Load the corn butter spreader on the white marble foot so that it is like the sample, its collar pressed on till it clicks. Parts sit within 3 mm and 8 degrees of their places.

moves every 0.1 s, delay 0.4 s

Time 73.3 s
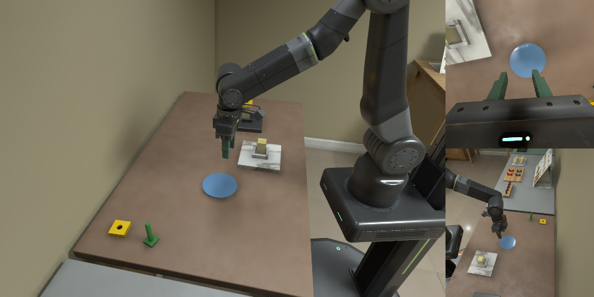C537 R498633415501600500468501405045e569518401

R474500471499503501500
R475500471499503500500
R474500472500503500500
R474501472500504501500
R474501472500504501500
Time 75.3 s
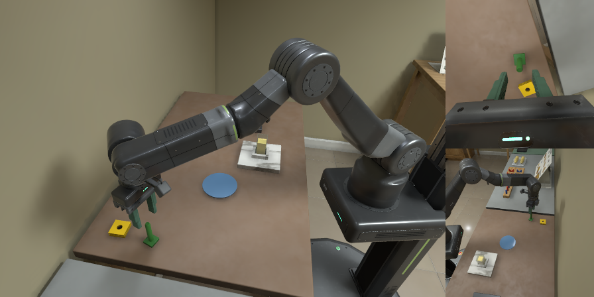C537 R448644361500600500449500414045e533551375

hold
hold
R501499501
R502499502
hold
R501499501
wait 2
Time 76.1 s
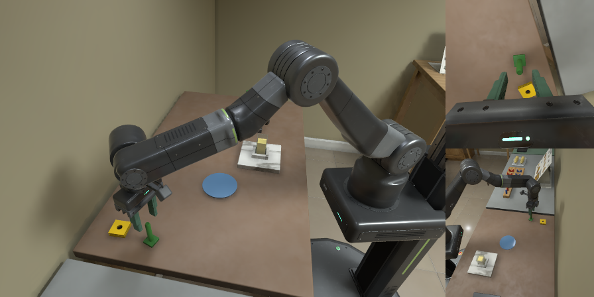C537 R448645362500600500449500414045e533551375

R501503500
R501507500500500500494
R501511500
R501512500
R501513500
R501513500500500500494
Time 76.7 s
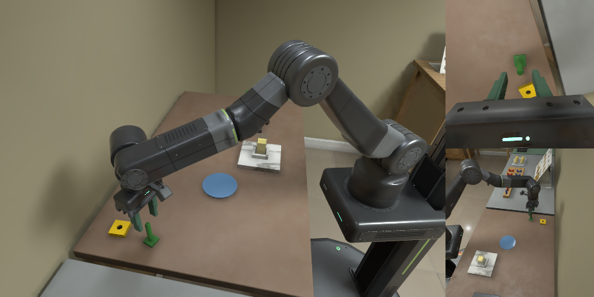C537 R448647362500600500449500414045e533551374

R501511500
R501508500500500500494
R501504500
hold
hold
